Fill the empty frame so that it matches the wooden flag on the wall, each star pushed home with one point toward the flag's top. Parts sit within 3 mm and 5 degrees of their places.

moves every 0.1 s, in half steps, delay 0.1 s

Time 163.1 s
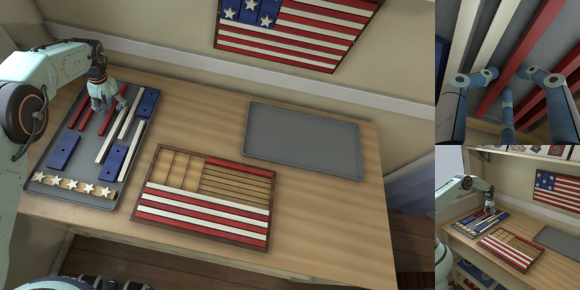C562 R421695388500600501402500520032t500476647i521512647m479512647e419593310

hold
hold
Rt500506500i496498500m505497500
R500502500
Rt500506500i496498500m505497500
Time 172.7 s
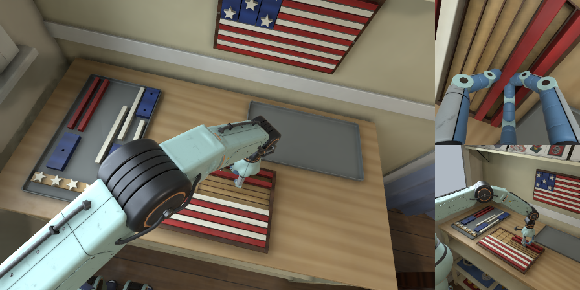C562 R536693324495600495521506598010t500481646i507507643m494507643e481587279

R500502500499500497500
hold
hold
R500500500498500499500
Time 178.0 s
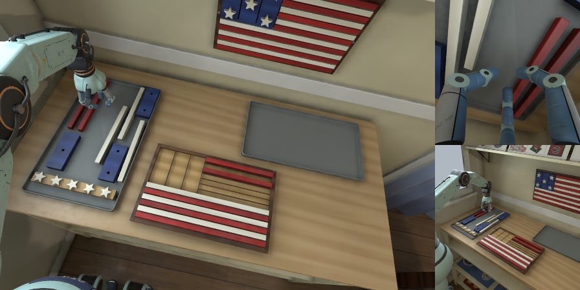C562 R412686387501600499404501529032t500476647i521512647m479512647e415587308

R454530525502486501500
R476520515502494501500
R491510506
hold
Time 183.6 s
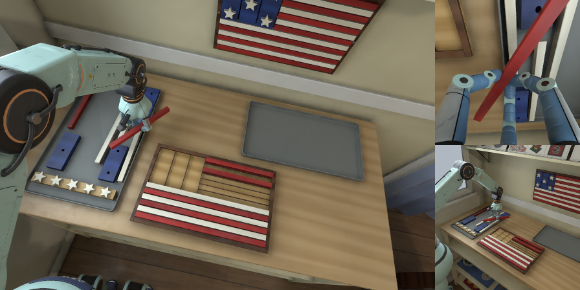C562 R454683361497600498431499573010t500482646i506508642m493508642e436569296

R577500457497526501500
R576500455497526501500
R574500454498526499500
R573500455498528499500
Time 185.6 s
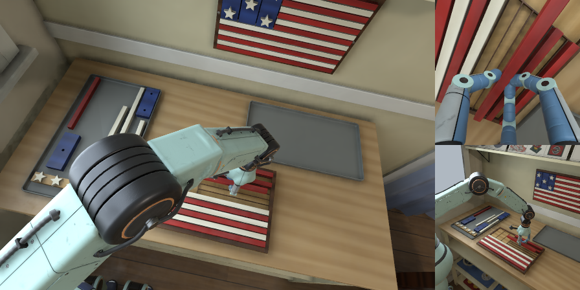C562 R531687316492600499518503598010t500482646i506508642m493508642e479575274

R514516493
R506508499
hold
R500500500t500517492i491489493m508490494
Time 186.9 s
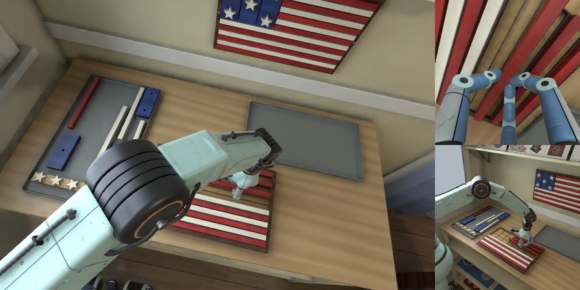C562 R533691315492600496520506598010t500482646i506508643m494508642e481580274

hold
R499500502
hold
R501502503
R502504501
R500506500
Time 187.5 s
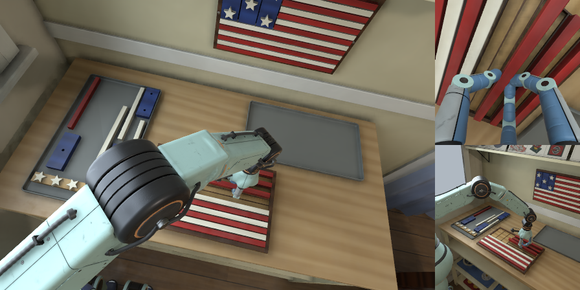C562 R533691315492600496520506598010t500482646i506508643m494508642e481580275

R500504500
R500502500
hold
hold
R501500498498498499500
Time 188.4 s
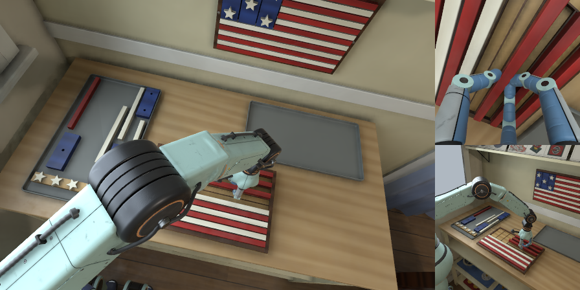C562 R534693315494600495520506598010t500482646i506508643m494508642e481580275

R502504501499500497500
R500504500499500497500
R500504500501500496500
R502500501499500497500
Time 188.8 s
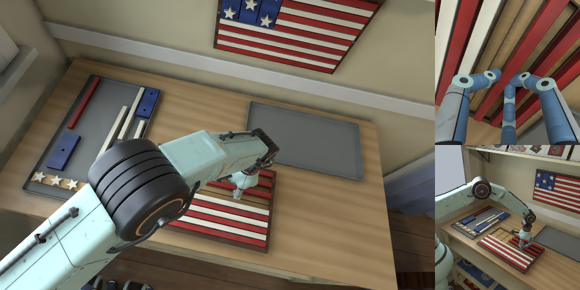C562 R534694315496600495520506598010t500482646i506508643m494508642e481580275

R500500500
hold
hold
Rt500512494i493492495m505493496
Rt500504499i498497499m502498499
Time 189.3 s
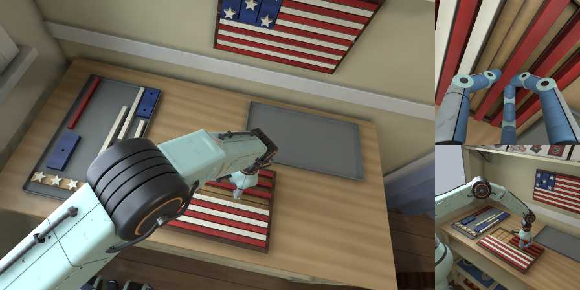C562 R534694315496600494520506598010t500481646i506508643m493508642e481580275

Rt500499500i501501500m499501500
R500498500t500497500i503502500m497502500
Rt500496499i504502500m496502500
hold
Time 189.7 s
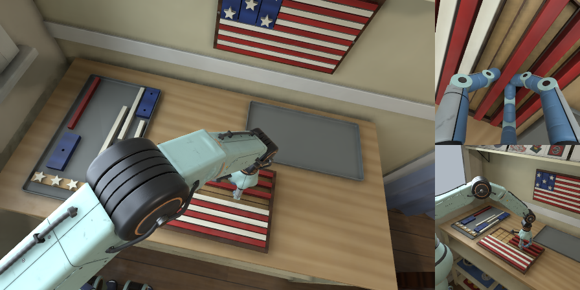C562 R535693315496600494520506598016t500478646i508510643m491510642e481580275

Rt500499500
Ri507502502m494501502
Ri508501503m493501503
Rt500499500i508501503m492501503
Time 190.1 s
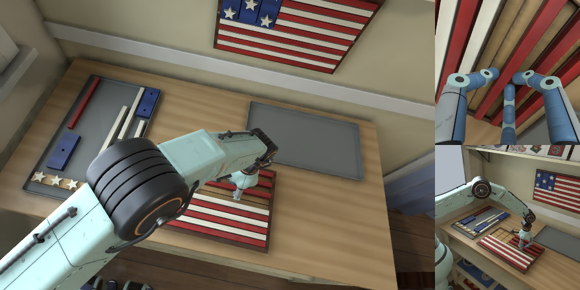C562 R535693315496600494520506598024t500477646i514511645m485511644e481580275

R500498500t500499500i506501502
R500494500m496501501
R498494499
hold
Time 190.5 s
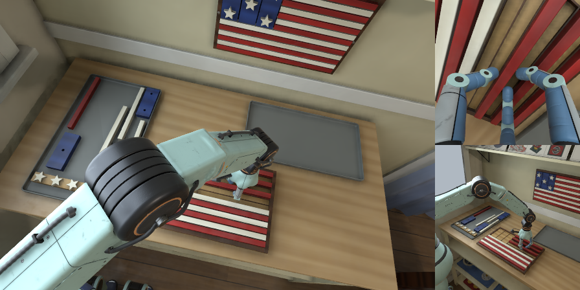C562 R534693315496600494520506598031t500476646i520512646m480512646e481579275

Ri501500500
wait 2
R500494500
R500486500
R499480502
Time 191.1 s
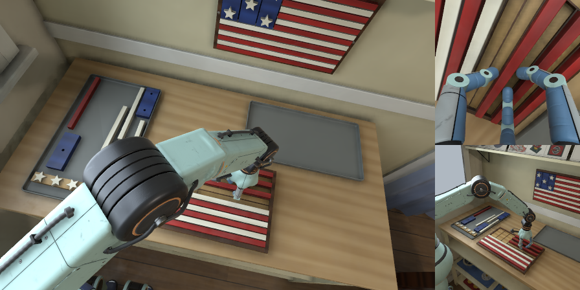C562 R534692315496600494520506598032t500476646i521512646m480512646e480579275

R493476503500498500500
R477468513500490500500
R457464524500482500500
R439476534500478500500
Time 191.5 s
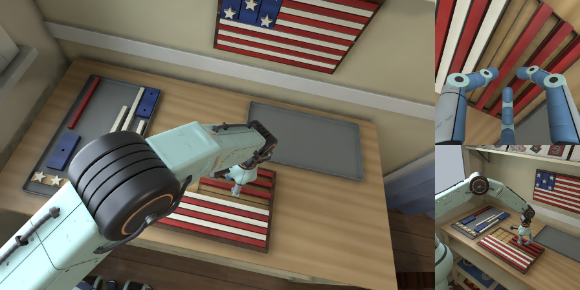C562 R529685318497600494513506599032t500476646i521512646m480512646e476573275

R427494540502476501500
R422502544502474501500
R421500546502474501500
R419500545502474501500
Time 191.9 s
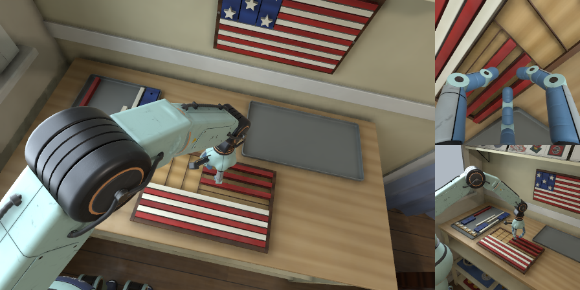C562 R513684327498600494494505600032t500476646i521512646m480512646e467568280

R417500545502474501500
R415500544502474501500
R417500545502474501500
R417502548502474501500
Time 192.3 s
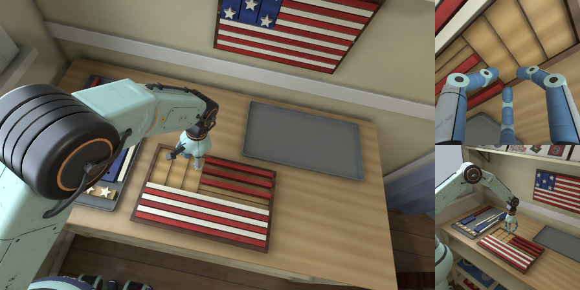C562 R494684337499600495474504596032t500476646i521512646m480512646e457565285

R418504546502474501500
R418504546502474501500
R418502546502474501500
R420502548502474501500
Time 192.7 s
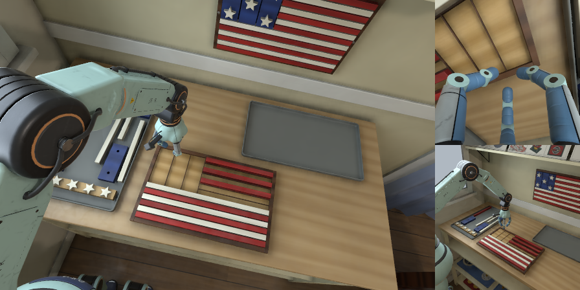C562 R478684346500600496457504590032t500476646i521512646m480512646e450565289

R420504548502474501500
R420502548502474501500
R420500548502474501500
R421500546502474501500
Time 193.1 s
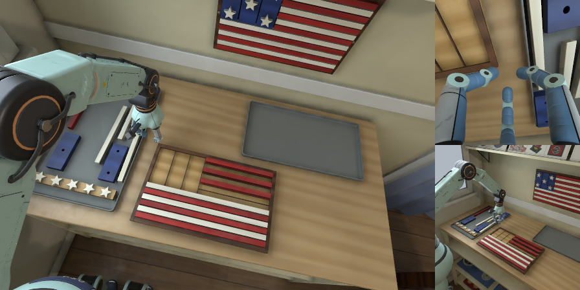C562 R458685358500600497438503578032t500476646i521512646m480512646e438568295

R419502545502474501500
R418502544502474501500
R416502543502474501500
R418502546502474501500
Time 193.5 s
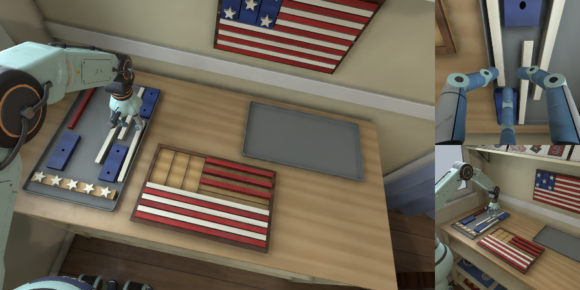C562 R440685368501600497424502564032t500476646i521512646m480512646e429572300

R420504548502474501500
R418502546502474501500
R418502544502474501500
R415502544502474501500
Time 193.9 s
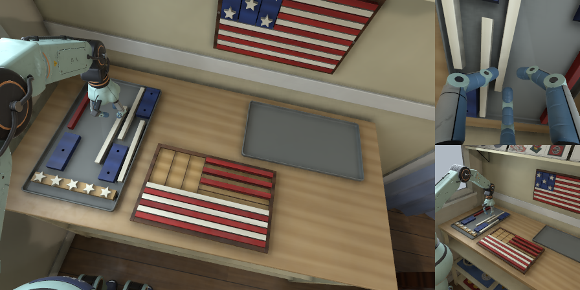C562 R424686377501600498413501550032t500476646i521512646m480512646e422577303

R417502545502474501500
R418502546502474501500
R421506546503474502500
R428518543503476502500
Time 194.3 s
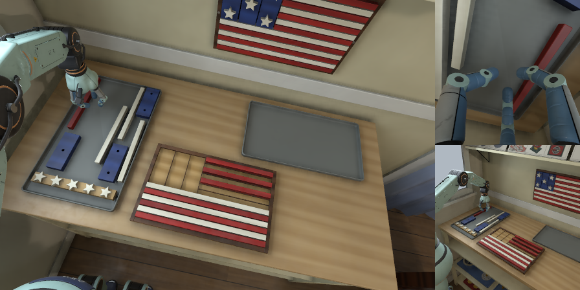C562 R404686388500600499404501529032t500476646i521512646m480512646e410590309

R439528534502480501500
R459526521
R481516511
R495508504
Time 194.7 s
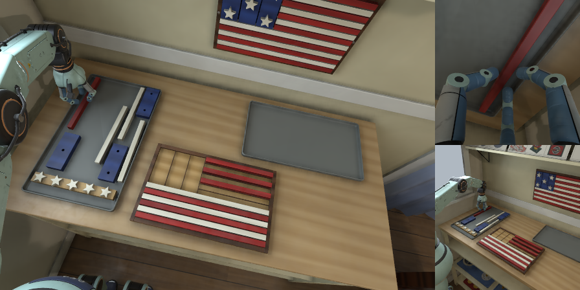C562 R395691393500600500402500521032t500476646i521512646m480512646e405602311

R501502503
hold
hold
R501506496500498500500
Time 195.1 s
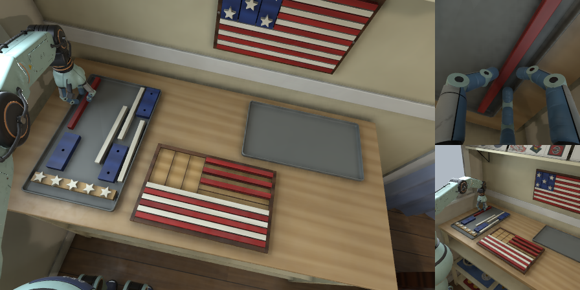C562 R395692394500600500402500521032t500476646i521512646m480512646e405603311

R502510494
R502508497
R503506499
R503506499
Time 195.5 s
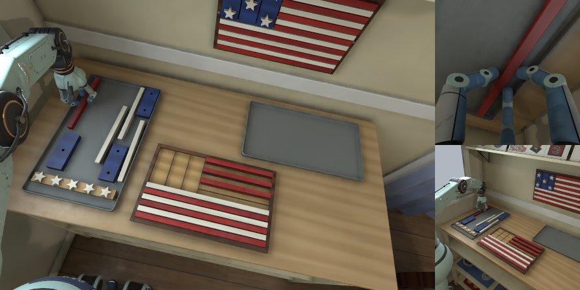C562 R395693393500600500402500520032t500476646i521512646m480512646e405603311

R503504499
R501504498
R501506498
R501506498
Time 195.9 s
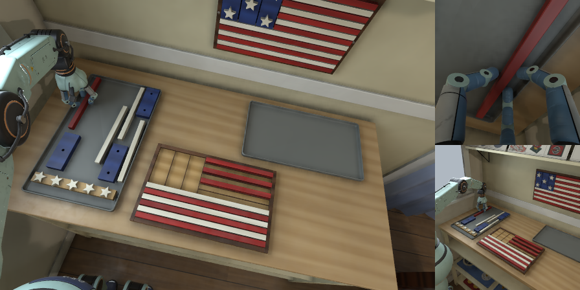C562 R395694393500600500402500520032t500476646i521512646m480512646e406603311

R500506500
R500502500
hold
hold
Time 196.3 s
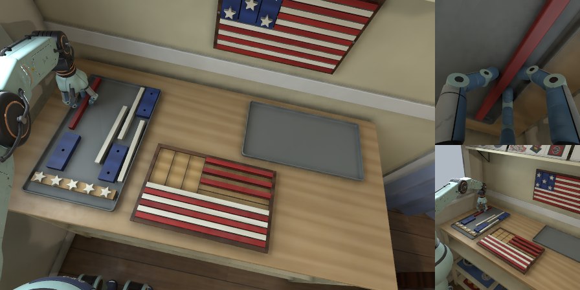C562 R395695393500600500402500520032t500476646i521512646m480512646e406603311

Rt500505500i496497500m503498500
hold
Rt500505500m503498500
Rt500504500i496498500m503498500
Rt500499500i500500499m503498500
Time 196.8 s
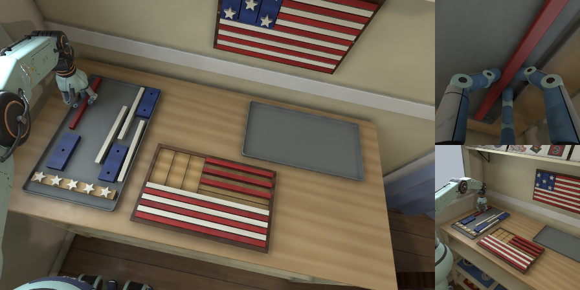C562 R395695393500600500402500520024t500481647i517510647m482511646e406603311

Rt500503499i496498499m503498499
Rt500510496i490493495m509494495
Rt500516493i482489490m516490490
Rt500517492i483489489m517489490
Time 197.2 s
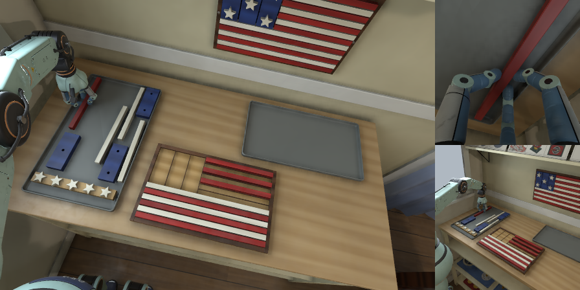C562 R395695393500600500402500520014t500482647i510509644m489509644e406603311

Rt500517492i486489491
Rt500518491i491489493m509490494
Rt500517492i492489494m507490495
Rt500516492i494490494m506491495
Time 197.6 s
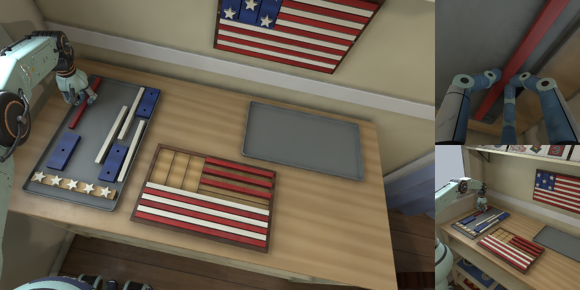C562 R395695393500600500402500520010t500482647i506508643m493508642e406603311

R500496500t500515493i495490496m504491496
R500490500t500514493i496491496
R500486500t500514494i497491497m503492497
R500484500t500513494m502492497
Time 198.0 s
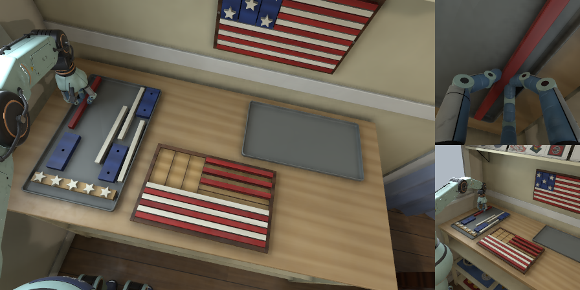C562 R395693393500600500402500520010t500482647i506508643m493508643e406602311

R502480497i498491497
R503474492t500513494m501492498
R504476493t500512494i499492497
R502486497i500492498m500492499
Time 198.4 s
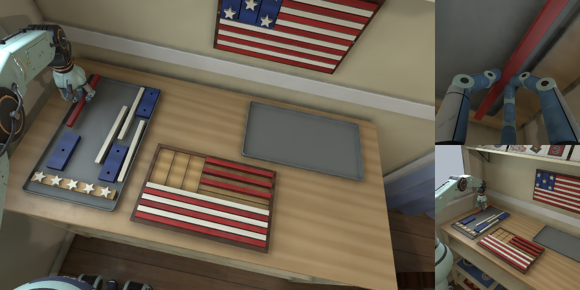C562 R396688392500600500402500520010t500481647i506508643m493508643e406597310

Rt500512495
Rt500513494i500492498m501492498
hold
R508494496500502500500t500513494i500492498m500493498
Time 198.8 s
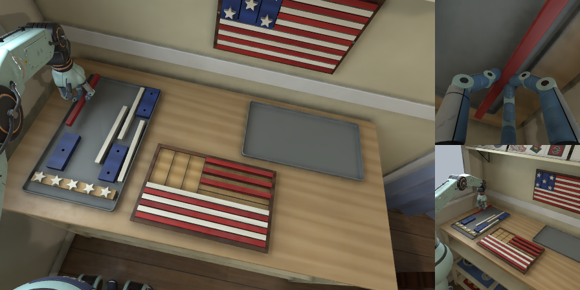C562 R396688392500600500402500520010t500481647i507508643m493508643e406597310

R521480487500506500500
R536472478500512500500t500511495i497495498m502496498
R552474470500518500500
R563482463497522501500
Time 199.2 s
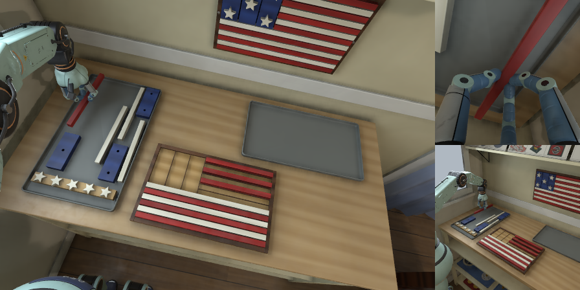C562 R402684388500600500404500527011t500481647i506508643m493508643e408590308

R569490457497524501500
R574496454497526501500
R576498452497526501500
R576498452497526501500
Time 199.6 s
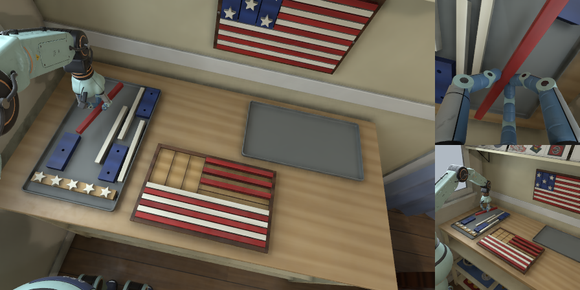C562 R419682377499600499411500546011t500481647i506508643m493508643e419576303

R577498450497526501500
R576500452497524501500
R576502455497524501500
R576502455497526501500
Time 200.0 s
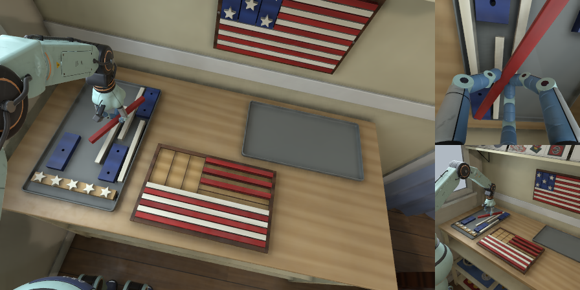C562 R436682367498600498422500562011t500481647i506508643m493508643e428569298

R577500453497526501500
R576498452497524501500
R577498450497524501500
R574498451497526501500
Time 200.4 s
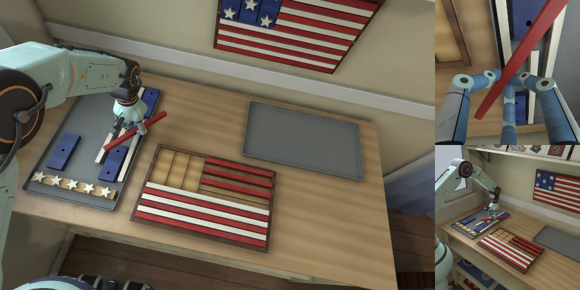C562 R453682356496600497435500576011t500481647i506508643m493508643e437564293

R576498452497526501500
R574500454497524501500
R576500455497524501500
R576498455496526499500
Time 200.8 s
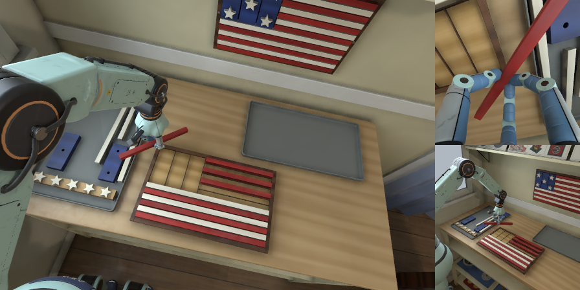C562 R470682345494600496451501587011t500481647i506508643m493508643e445562288

R577496453496526499500
R573498455498524499500
R574502454498526499500
R577504450497526501500
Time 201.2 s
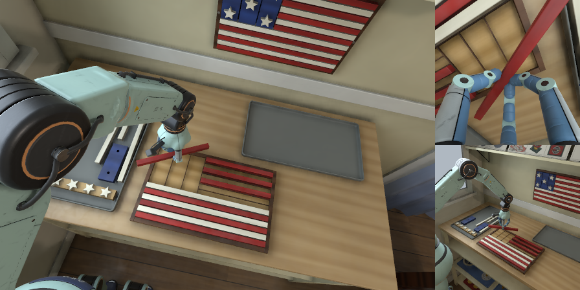C562 R486682335494600496470502595011t500481647i506508643m493508643e454562283

R576504452497524501500
R574502454497524501500
R574500454497526501500
R576500452498526499500
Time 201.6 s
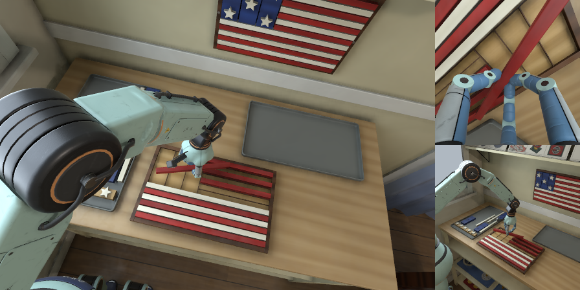C562 R501682326492600495486504599011t500481647i506508643m493508643e461563280

R574502454498526499500
R577500453497524501500
R577498450497524501500
R573508452498524499500
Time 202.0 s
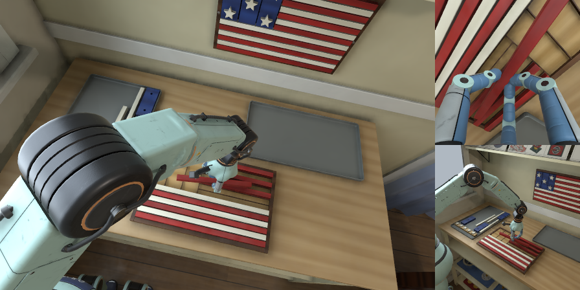C562 R520682314490599496508505600011t500481647i506508643m493508643e473566273

R569524455498522499500
R554530466497516501500
R531522482
R512512493501502498500
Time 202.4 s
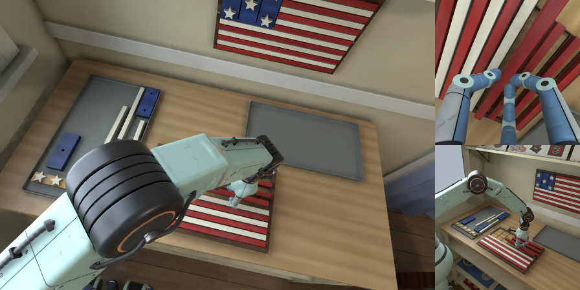C562 R531687306489599496519507598011t500481647i506508643m493508643e481573270

hold
R500500500
hold
hold
R501502498499500502500
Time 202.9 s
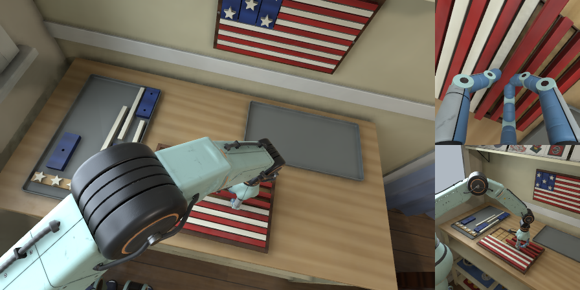C562 R532688306490599496520506598011t500481647i506508643m493508643e481573270

R499504497
R501506498
R500506500499500502500
R500504500
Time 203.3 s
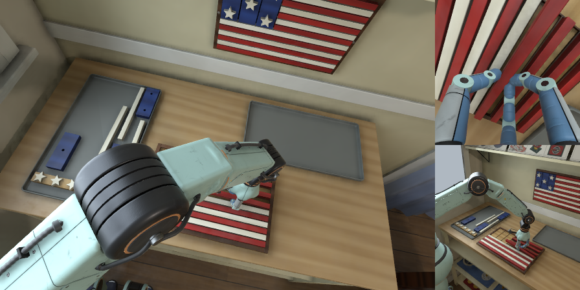C562 R532689306489599496520506598011t500481647i506508643m493508643e481574270

hold
hold
R498502499
R496502499
R497502501
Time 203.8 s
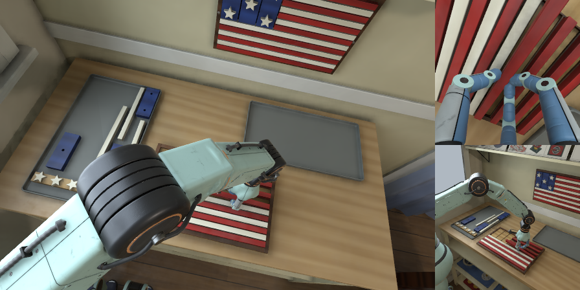C562 R531689306488599495520507598011t500481647i506508643m493508643e481574270

R500502500
R500504500
R500504500
hold
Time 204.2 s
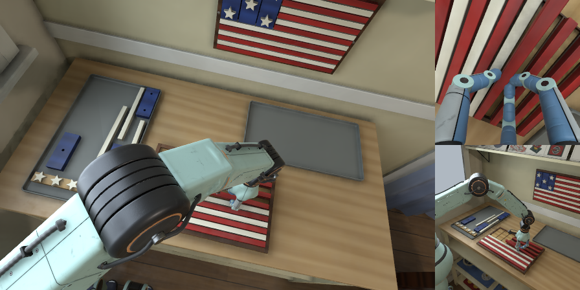C562 R531690306488599495520507598011t500481647i506508643m493508643e482575270

hold
R503502499
R506502499
hold
R503500499
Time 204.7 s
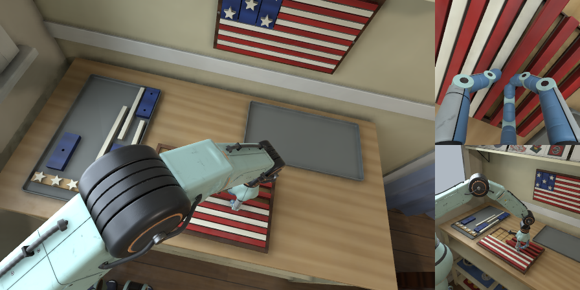C562 R532690306488599495520507598011t500481647i506508643m493508643e482575270

R503500499
R503502499
hold
hold
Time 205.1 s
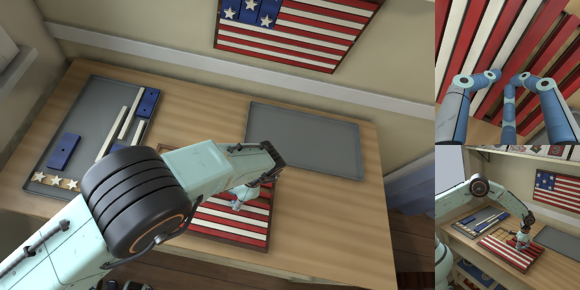C562 R532690305488599495520507598011t500481647i506508643m493508643e482575270

Rt500506498i499497499m501497499
Rt500499500i500499500m500499500
R502500501t500498500i502501500m498501500
Rt500496500i504502500m496502500
Rt500495500i509503501m492503501
